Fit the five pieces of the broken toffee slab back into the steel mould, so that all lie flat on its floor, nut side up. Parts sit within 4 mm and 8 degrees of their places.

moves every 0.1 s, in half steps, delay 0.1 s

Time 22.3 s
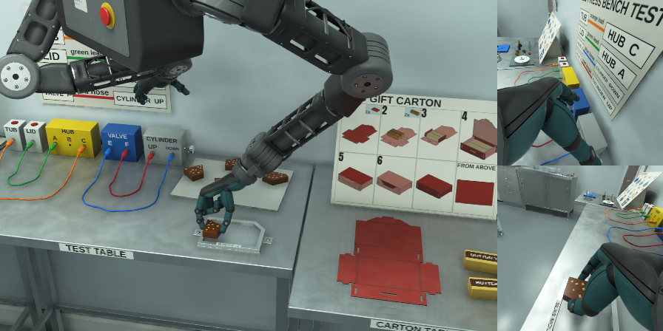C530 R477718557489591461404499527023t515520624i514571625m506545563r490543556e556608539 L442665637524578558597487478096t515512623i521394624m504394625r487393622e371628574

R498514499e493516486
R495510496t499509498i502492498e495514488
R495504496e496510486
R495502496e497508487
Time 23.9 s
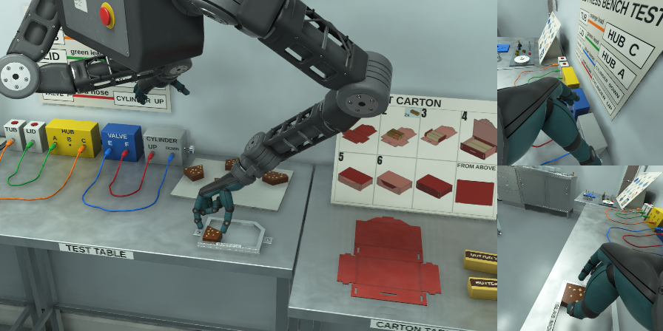C530 R477716558488592463404499529029t514515625i515574625m506545563r490543556e556613528 L442664637524578558597487478096t515512623i521394624m504394625r487393622e371628574

R513490594526538488500m500500506r500499505
R513496597526540485500m500500505r500499506
R510496591524538486500m500499505e488522480
R510498591524538484500e469550453
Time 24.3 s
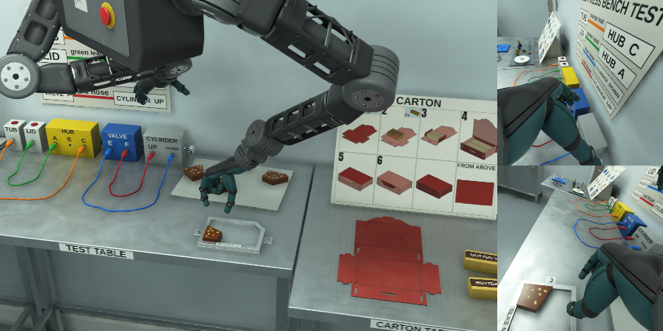C530 R479713577490598482414501551029t515516624i515577625m506544571r490541562e558610528 L442665637524578558597487478096t515512623i521394624m504394625r487393622e371628574

R511504593524540481500
R512504601525542476500r500500501
R512504607523546472500
R511502611520548470500
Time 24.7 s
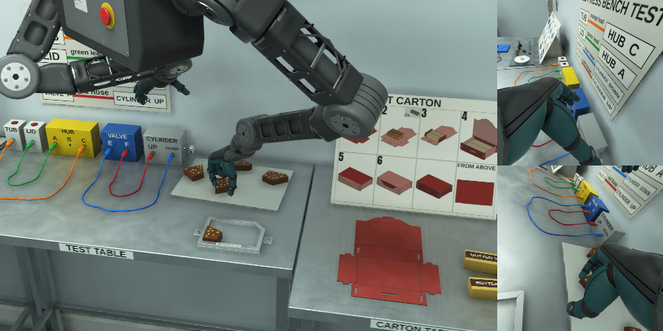C530 R482713599501600501433500574029t515516624i515577625m506544574r490540566e548623519 L442664637524578558597487478096t515512623i521394624m504394625r487393622e371628574

R513500615518548469500
R513496618518548466500
R509494614514546465500e391544568
R504490605508542468500e404526584
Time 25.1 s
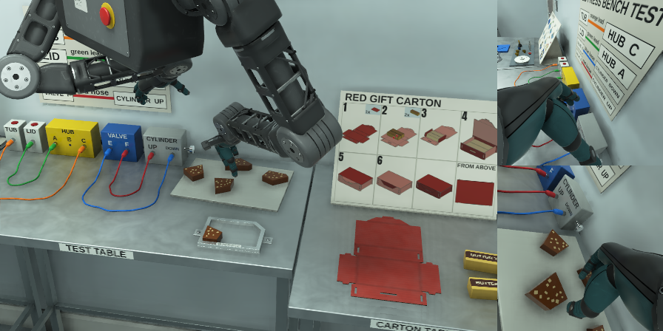C530 R486713624525596510463500593029t515516624i515577625m506544574r490540566e526638522 L442665637524578558597487478096t515512623i521394624m504394625r487393622e371628574

R504490582505532475500
R505496551504520483500
R503500521502510491500
hold
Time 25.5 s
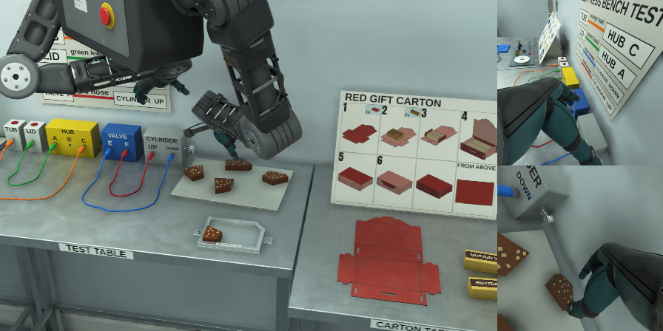C530 R487711642544590506487500599029t515516624i515577625m506544574r490540566e510641537 L442664637524578558597487478096t515512623i521394624m504394625r487393622e371628574

hold
hold
R500506500t500496500i500504501
R503514500
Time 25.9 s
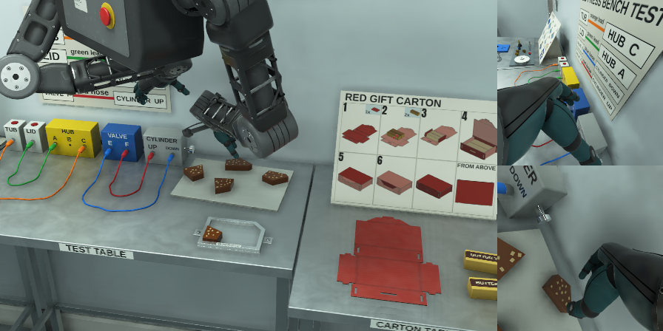C530 R488711642545589505488500599029t515516624i515577625m506544574r490540566e509641538 L442665637524578558597487478096t515512623i521394624m504394625r487393622e371628574

R503522503i500503500
R505528504
R505532504
R504532501
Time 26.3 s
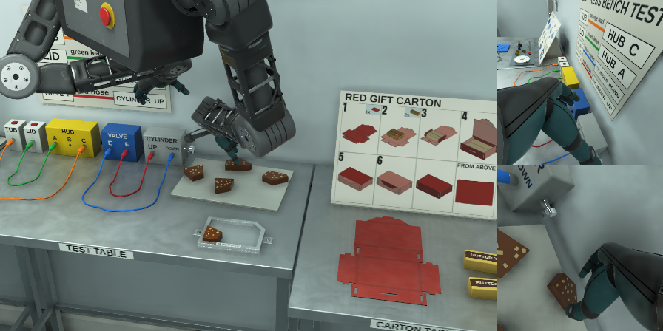C530 R489716643545589505488500599035t515513624i515581625m506544574r490540566e508641539 L442664637524578558597487478096t515512623i521394624m504394625r487393622e371628574

R502524501501498498500
R500516500
R498510499500500500500
hold
